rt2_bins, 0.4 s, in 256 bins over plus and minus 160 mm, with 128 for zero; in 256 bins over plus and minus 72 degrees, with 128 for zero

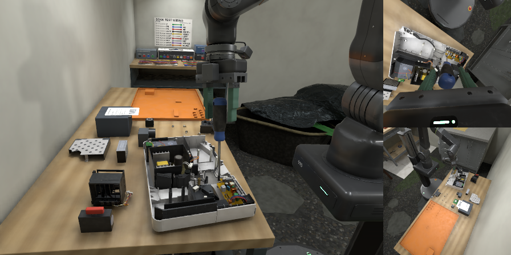R 463 28 190, -5 23 -97, -64 74 21, 58. Camera 566 523 379, -7 -91 -41, -100 6 5

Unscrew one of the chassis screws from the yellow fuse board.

0 127 127 129 124 136 90 122
